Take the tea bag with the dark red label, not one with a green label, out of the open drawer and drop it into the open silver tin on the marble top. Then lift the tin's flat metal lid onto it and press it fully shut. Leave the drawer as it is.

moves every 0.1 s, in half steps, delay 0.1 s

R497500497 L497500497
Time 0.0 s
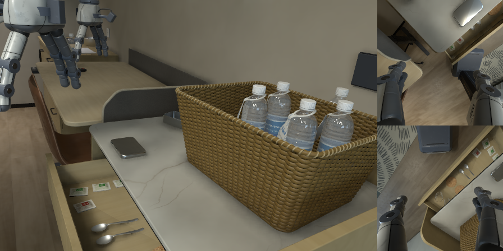C522 R445537364499600500526500597126t500425646i512574647m488574647e420484358 L427541487500600500474500403126t500575645i512426647m488426647e406490473

hold
hold
L497498500
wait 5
L497500494t500499500i500501500m500501500
L502510477500492500500t500491500i500509500m500509500
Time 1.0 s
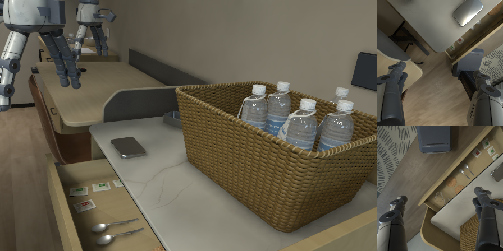C522 R445537364499600500526500597126t500425646i512574647m488574647e420484358 L427541487500600500474500403126t500575645i512426647m488426647e406490473

L510520457500484500500t500488500i500512500m500512500
L519532433500476500500t500489500i500511500m500511500
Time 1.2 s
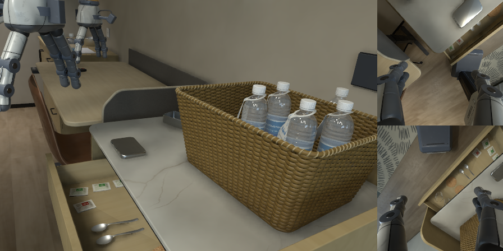C522 R445537364499600500526500597126t500425646i512574647m488574647e420484358 L428543484500600500478500403120t500569646i512432647m488432647e406491471

L526540417501470501500t500492500i500511500m500511500
L526544409500466503500t500494500i500511500m500511500
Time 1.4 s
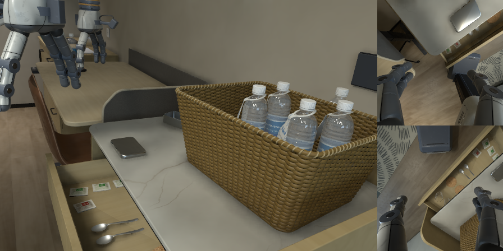C522 R445537364499600500526500597126t500425646i512574647m488574647e420484358 L431548474499600500490500401103t500561646i512441647m488441647e408496462

L526544409499466501500t500494500i500511500m500511500
L526544412500466500500t500494500i500511500m500511500
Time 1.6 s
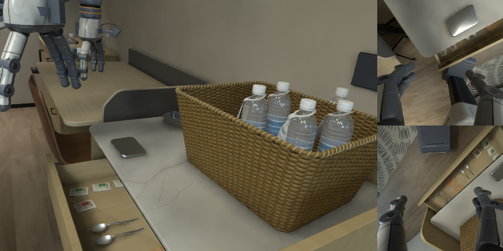C522 R445537364499600500526500597126t500425646i512574647m488574647e420484358 L434553465498600500503500400092t500557646i512448647m488448647e411500455

L526544412500466500500t500493500i500511496m500511496
L524546410499466501500t500492499i500511491m500511491
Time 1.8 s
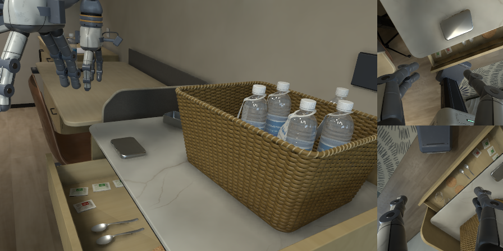C522 R445537364499600500526500597126t500425646i512574647m488574647e420484358 L437558456498600501515501401081t500554646i512455646m488455646e413504447

L523550412497466500500t500492500i500513485m500513485
L520556415499466499500t500491496i500506492m500506492
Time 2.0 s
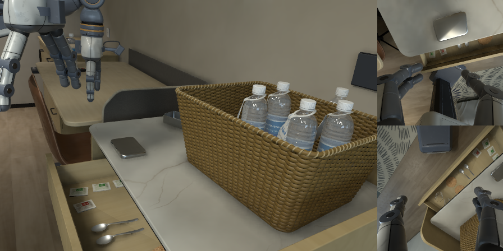C522 R445537364499600500526500597126t500425646i512574647m488574647e420484358 L440563446497600500527500404067t500549646i512464638m488464638e415508440

L516562419500466500500t500491492i500504493m500504493
L510570425499474501500t500491489
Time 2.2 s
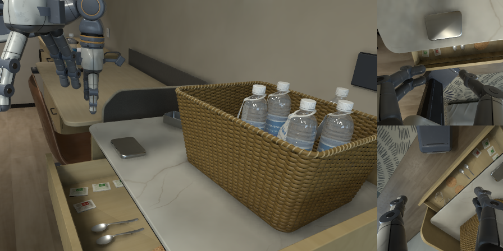C522 R445537364499600500526500597126t500425646i512574647m488574647e420484358 L442570438497600500539501408058t500542642i512467634m488467634e417513434

L508576430499484501500t500493491i500502497m500502497
R497500500 L502580436497490500500
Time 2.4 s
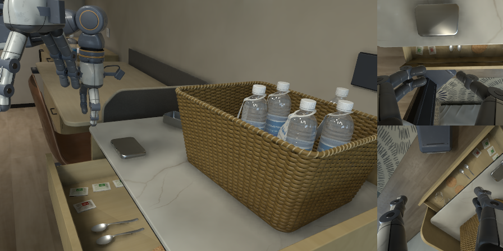C522 R445537364499600500526500597126t500425646i512574647m488574647e420484358 L443578430496600499545501411051t500536635i512468631m488468631e418520428

L498582441497492500500t500498496
L494574453t500497497
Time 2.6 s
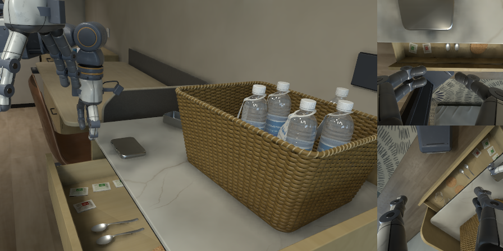C522 R445537364499600500526500597126t500425646i512574647m488574647e420484358 L443584425496600498547501412049t500535633i512469631m488469631e418523426

L495562465500496500500t500499501i500502499m500502499
L494544475500496500500t500500501i500499500m500499500
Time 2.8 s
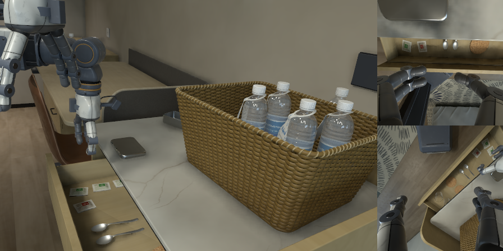C522 R445537364499600500526500597126t500425646i512574647m488574647e420484358 L442592421495600498548501412047t500533631i512469631m488469631e418530422

L495530482t500499498i500499500m500499500
L495514490
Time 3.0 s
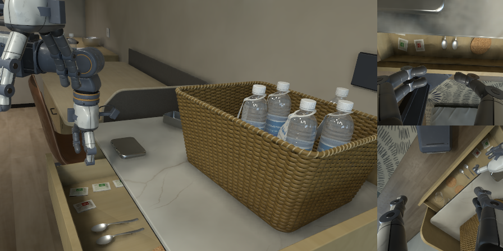C522 R445537364499600500526500597126t500425646i512574647m488574647e420484358 L442597418495600498550501413048t500533631i512469630m488469630e418535420

L497504497
L499500499
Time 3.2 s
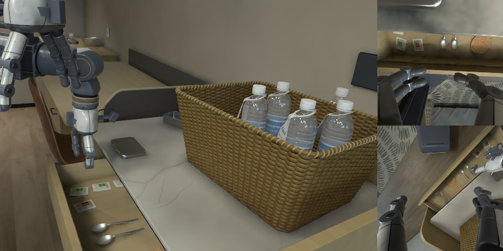C522 R445537364499600500526500597126t500425646i512574647m488574647e420484358 L442598418495600498550501413047t500532629i512468630m488468630e418535420

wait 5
L496498499
hold
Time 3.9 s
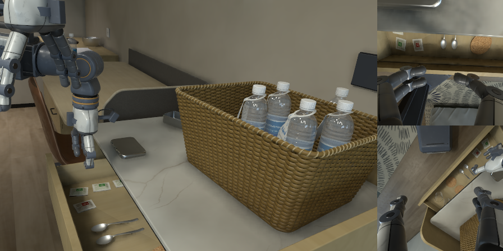C522 R445537364499600500526500597126t500425646i512574647m488574647e420484358 L442598418495600498549500413047t500532629i512468630m488468630e418535420

hold
L497500497
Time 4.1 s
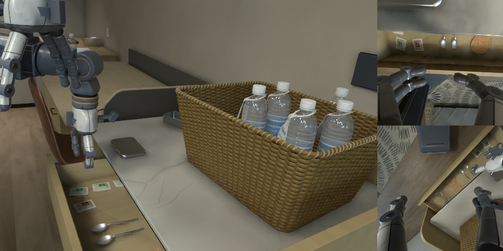C522 R445537364499600500526500597126t500425646i512574647m488574647e420484358 L442598418495600498549500413047t500532629i512468630m488468630e417535420

hold
L499504499
L504522498501500496500
L510546495503498491500
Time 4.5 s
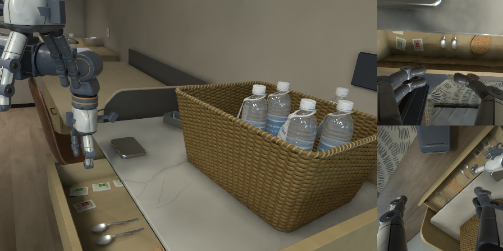C522 R445537364499600500526500597126t500425646i512574647m488574647e420484358 L442599418495600498549500413047t500532629i512468630m488468630e417537419

L516570480508500486500
L520586467511500480500
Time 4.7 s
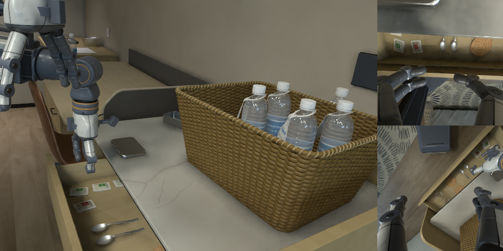C522 R445537364499600500526500597126t500425646i512574647m488574647e420484358 L443603418498600499550500413047t500532629i512468630m488468630e417539419

L519590457513500477500
L513586460513500477500
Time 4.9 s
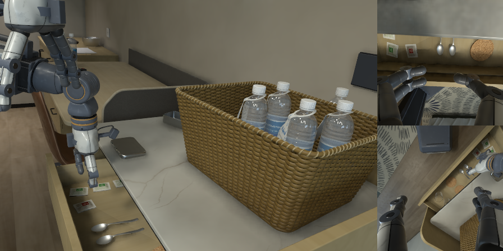C522 R445537364499600500526500597126t500425646i512574647m488574647e420484358 L446614414506600504550500413047t500532629i512468630m488468630e415550412

L505582474511500480500
L496576493508500483500
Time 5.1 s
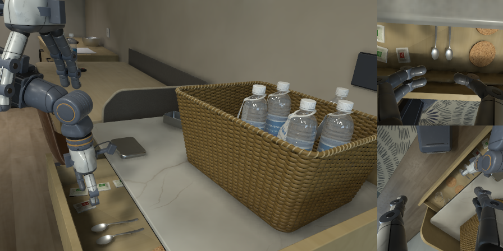C522 R445537364499600500526500597126t500425646i512574647m488574647e420484358 L448623410514599509550500413047t500532629i512468630m488468630e413557408

L485564513503500491500
L478552529500500500500
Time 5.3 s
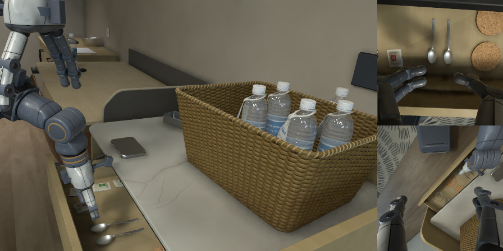C522 R445537364499600500526500597126t500425646i512574647m488574647e420484358 L448631410519598511550500413047t500532629i512468630m488468630e410563408

L474540545496498507500
L472532553493498510500
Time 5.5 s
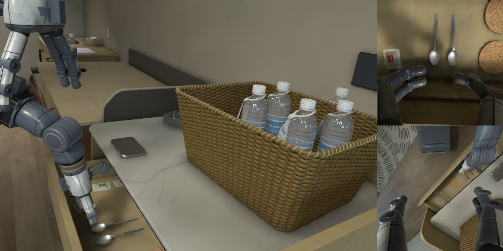C522 R445537364499600500526500597126t500425646i512574647m488574647e420484358 L445637414518598510550500413047t500532629i512468630m488468630e410566412

L469526559493496510500
L469524562495494511500
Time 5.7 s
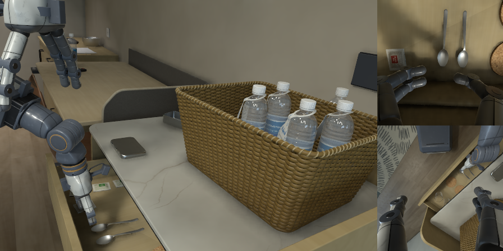C522 R445537364499600500526500597126t500425646i512574647m488574647e420484358 L443639418515599508551499414047t500532629i512468630m488468630e409567415

L469522565496494510500
L469522567496494510500
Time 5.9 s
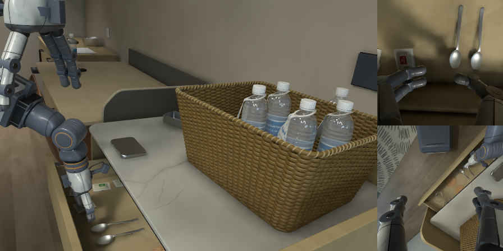C522 R445537364499600500526500597126t500425646i512574647m488574647e420484358 L439642427510599506553500415047t500532629i512468630m488468630e409570424

L469522567497492509500
L471520563499492507500
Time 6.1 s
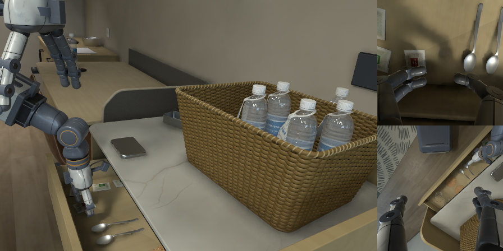C522 R445537364499600500526500597126t500425646i512574647m488574647e420484358 L437644432507600505554500416047t500532629i512468630m488468630e408571428

L475516553500492506500
L481510540500494503500
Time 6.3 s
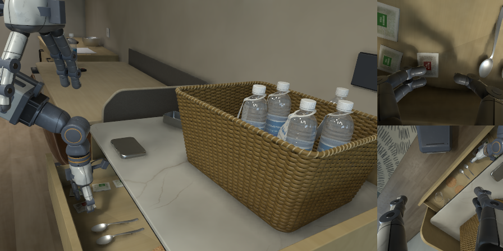C522 R445537364499600500526500597126t500425646i512574647m488574647e420484358 L433647441504600504557501418047t500532629i512468630m488468630e407573435

L489506523
hold
